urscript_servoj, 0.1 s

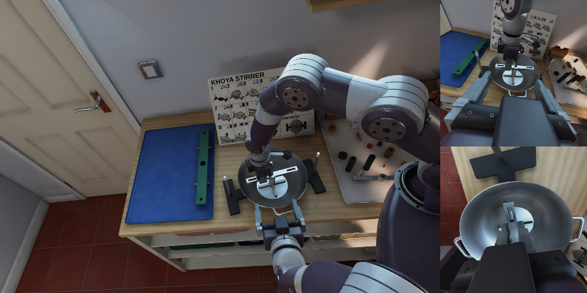R joints 14 56 15 92 -1 17 -39, 456 -286 103, -1 0 -100, 45 -89 0, 21. L joints -26 11 85 69 -51 -57 11, 381 -130 228, 29 -87 -40, -95 -32 0, 94. Torso joints 907. Base. Camera 338 150 937, 29 -52 -80, -95 -27 -18
servoj([0.2365, 0.9842, 0.2592, 1.5978, -0.0214, 0.3053, -0.6793]) # right
rq_move(197) # right
servoj([-0.4563, 0.1968, 1.4919, 1.2110, -0.8856, -0.9971, 0.1990]) # left
rq_move(0) # left
set_torso([0.907])
set_base([0.000, 0.000, 0.0000])

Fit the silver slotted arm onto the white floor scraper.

servoj([0.2398, 0.9521, 0.2626, 1.6236, -0.0046, 0.2974, -0.6986]) # right
rq_move(173) # right
servoj([-0.4566, 0.1946, 1.4930, 1.2128, -0.8847, -0.9977, 0.1980]) # left
set_base([0.000, 0.000, -0.0001])
